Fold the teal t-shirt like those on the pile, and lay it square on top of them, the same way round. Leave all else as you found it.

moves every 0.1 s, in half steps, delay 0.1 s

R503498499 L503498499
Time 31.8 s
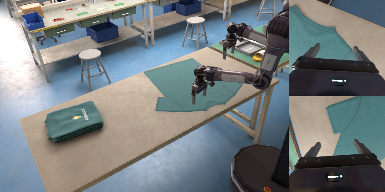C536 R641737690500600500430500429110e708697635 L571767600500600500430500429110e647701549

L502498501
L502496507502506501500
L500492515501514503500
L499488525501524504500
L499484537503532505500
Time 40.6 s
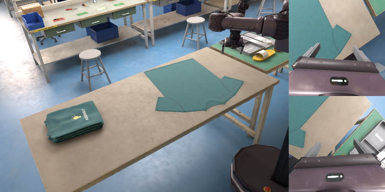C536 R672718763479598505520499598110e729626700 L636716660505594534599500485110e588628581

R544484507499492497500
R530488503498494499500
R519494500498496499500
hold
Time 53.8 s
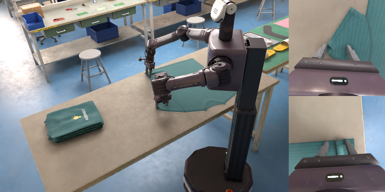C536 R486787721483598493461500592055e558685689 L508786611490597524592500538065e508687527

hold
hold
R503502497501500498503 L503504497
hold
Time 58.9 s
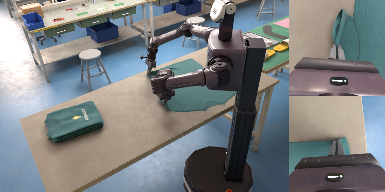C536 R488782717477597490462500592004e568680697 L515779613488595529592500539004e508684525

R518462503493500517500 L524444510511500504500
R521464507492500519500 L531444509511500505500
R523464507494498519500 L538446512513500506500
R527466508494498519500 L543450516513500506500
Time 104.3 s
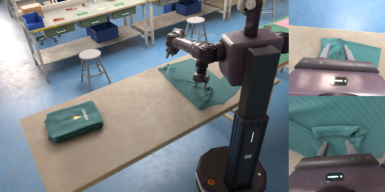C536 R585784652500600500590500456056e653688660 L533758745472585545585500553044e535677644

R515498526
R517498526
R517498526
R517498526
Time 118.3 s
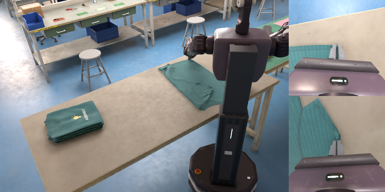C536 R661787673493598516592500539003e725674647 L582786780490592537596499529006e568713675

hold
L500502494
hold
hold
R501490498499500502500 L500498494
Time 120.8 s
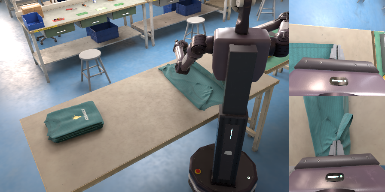C536 R617748655461591517588531537003e715660652 L569771773516575564584455531002e550733651

R453502477 L482496490504498493500
R465502483 L488498492501498496500
R478502489 L492500493501498496500
R490500493
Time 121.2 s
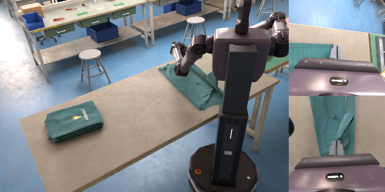C536 R607748651461590517588531537003e703662657 L565771771519572567581450530002e548735647

hold
hold
hold
hold
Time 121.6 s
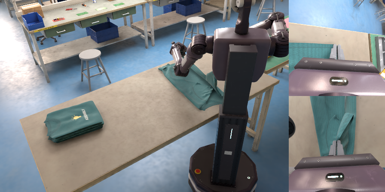C536 R606748650461590517588531537003e701662658 L565771771520572567581449530002e548735647

hold
L500498500
hold
hold
hold
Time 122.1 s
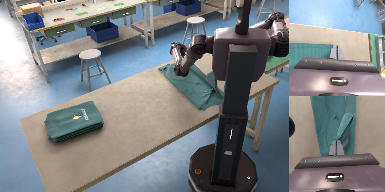C536 R606748650461590517588531537003e701662658 L564771772520572567581449530002e548735647

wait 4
R503500499 L503496499
R504500499 L506496500 B499501500
R508498502 L508498502 B497502500
R510498503 L510498503 B496503500
R511498504 L511496504 B495505500
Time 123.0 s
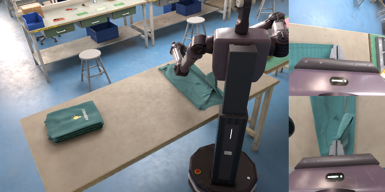C536 R607748651461590517588531537003e702662657 L565772772520572567581450531002e548735647

R515498507 L517496507 B494506500
R516500509 L518498510 B493506500
R520500510 L520498510 B492507501
R522498511500500500500 L524496510 B491508501
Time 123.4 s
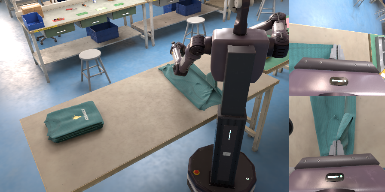C536 R606748651461590517588531537003e702662654 L565771772520572567581449530002e547734647

R524498512 L524494512 B490509500
R526498512 L523498513 B489510500
R525498514 L525498514 B489510500
R524500516 L527496515 B489510500
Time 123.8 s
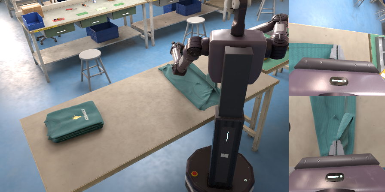C536 R606748650461590517588531537003e703662647 L565771772520572567581449530002e543732647

R528500517 L529496515 B488511500
R529498515e528496484 L529498515 B488511500
R527498515e526492483 L529496515e525488522 B488511501
R529498515 L527496515 B488511501
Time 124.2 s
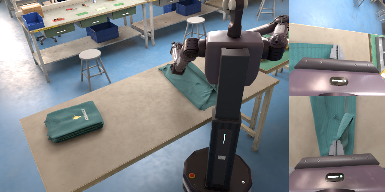C536 R606748650461590517588531537003e704661641 L565772772520572567581450530002e541731646

R529498515 L527498515 B488511500
R525498514 L527498515 B489510500
R524500516 L527496515 B489510500
R525500514 L525496514500502500500 B490509500
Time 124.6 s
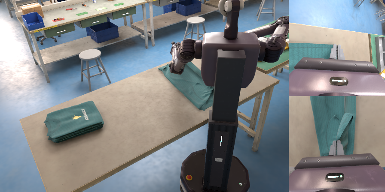C536 R606748650461590517588531537003e704661634 L564771772520572567581449531002e540729646

R524498512 L522496511 B491509500
R522498511 L520498508 B491508501
R518500510 L519498508 B492507500
R515498507 L515496507 B493506500
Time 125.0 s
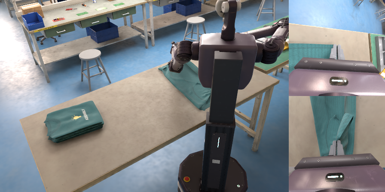C536 R606748650461590517588531537003e703661627 L564772772520572567581449530002e538726646

R513498506 L515496507 B495505500
R511500505 L511498504 B496504500
R508500502 L508496502 B497503500
R506498500 L504498499 B498502500
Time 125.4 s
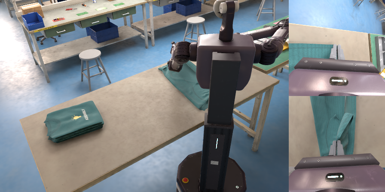C536 R606748650461590517588531537003e702661624 L564771772520572567581449530002e537724647

L503496497
R501498498
hold
hold
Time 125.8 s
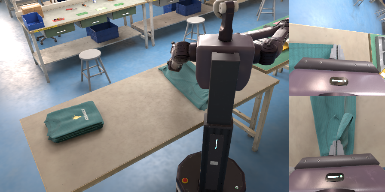C536 R606748650461590517588531537003e702661623 L564771772520572567581449530002e537724647

hold
hold
hold
R490502493 L495498494
R478504489 L492500493503498497500
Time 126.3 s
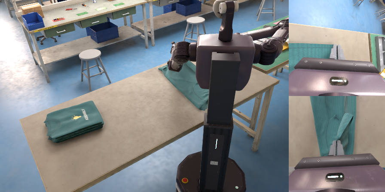C536 R605749650461590517588531537003e701661624 L564771771520572567581449530002e536724646

R463508484501502496500 L486502491504498495500
R452512479502502492500 L480504490502498492500
R445520475505500491500 L478506491502498492500
R443524474505500491500 L476510488502498492500
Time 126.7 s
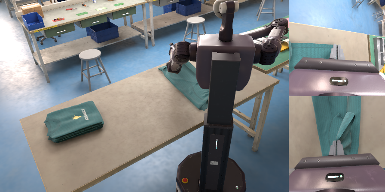C536 R597751647464592518589527537003e694662629 L561772770522570568578445530002e535726644

R445528475505500489500 L480510490505498491500
R451532476505500489500 L484510491505498491500
R457534478505500491500 L488510492502500492500
R462534480505500491500 L490512493502500494500
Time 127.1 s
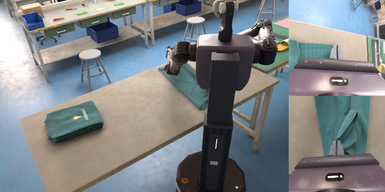C536 R585758642471593522591519538003e675664639 L557775769525566570574440530002e532728641

R470534482503500490500 L494512494504498495500
R475530486502500492500e441508509 L495510494504498495500
R482524490504500495500e456510505 L497506497
R490518493504500495500e468508503 L497502497501500498500
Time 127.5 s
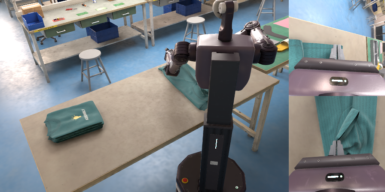C536 R579765639478594524592512538003e659668642 L555778768528564572572437529002e531729640

R496510492e483504501 L499498497501500498500
Re500506500 L501498496
hold
hold
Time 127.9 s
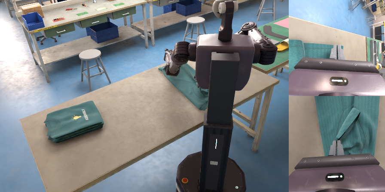C536 R578767638479595525592510538003e655669642 L554779768528564572571436529002e531729640

R501498498
hold
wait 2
R490518491502500494500 L497502497501498496500
R478538485505500491500 L494510498504498493500
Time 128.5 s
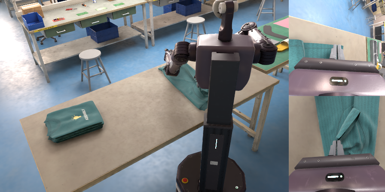C536 R577768638480595525592510538003e655669642 L554779768528563572571436529002e531729640

R473544485505500489500e440538498 L492514498
R479540487505500489500e454550494 L493510496
R489534488504500493500e475556492 L497504497
R495528490e497550495 L499502496
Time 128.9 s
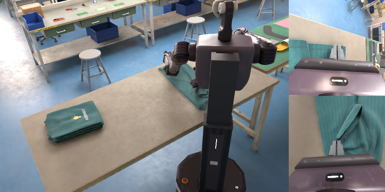C536 R572778635488595529592500539003e642680641 L552782768530561573569433528002e531729640

R499514496500500500500e505528497
R501504498e503510499
hold
hold
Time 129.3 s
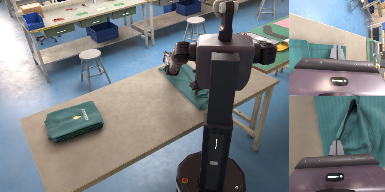C536 R571780635488595529592500539003e642684641 L553783768530561573569433528002e531729640

hold
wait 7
R501498496500500500521 L501496496500500500518
R501500496
R497502495 L499494497499500504500
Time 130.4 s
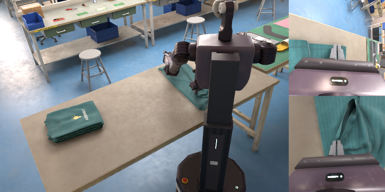C536 R571780635488595529592500539003e642684641 L552782768530562573569433528002e531729640

R492504493 L497492495498500508500
R486502491499500502500e493514496 L492492493494500513500
R484500491499500504500e503522497 L485496489492498519500
R480500490496500505500e504526495 L478494489491500522500
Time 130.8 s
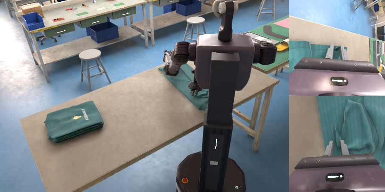C536 R569781634487595528592501539024e641686640 L551782767525566571573439531020e530729640

R476500488494500506500e504524495 L476498484490500526500
R473498485493500508500 L469498484490500524500
R473498485493500508500 L468502482491500522500
R474494488494500506500 L469496484493500517500
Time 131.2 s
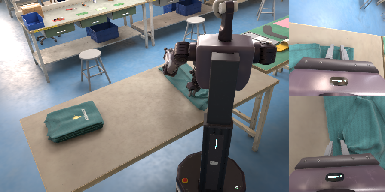C536 R563781631482596524592507538024e641691639 L544782764512574566583456535020e528728640

R478488489495500509500 L469490484494500513500
R485474489496500511500 L471474487497500510500
R492462493496500511500 L475458486498500508500e490500497
R499450497495500515500 L481442488498500506500
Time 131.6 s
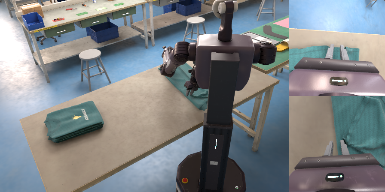C536 R559777630476595520591515538024e642691639 L538778762505577563586465536020e524728639

R508444500497500518500 L488436490496500507500
R518442503497500518500 L487434494495500511500
R523446507497500518500 L491442495496500511500
R515468505498500512500 L495466494498500508500
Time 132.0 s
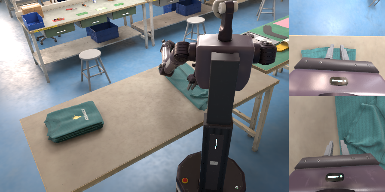C536 R561765630464592517589528537024e653688641 L534765760500579561589472537020e522727639

R506490500 L499486496
hold
hold
hold
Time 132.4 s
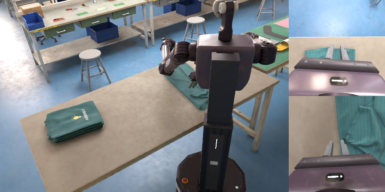C536 R562763631461590517588531537024e659687641 L534763760498580560589474537020e521726639

hold
hold
L505498497
hold
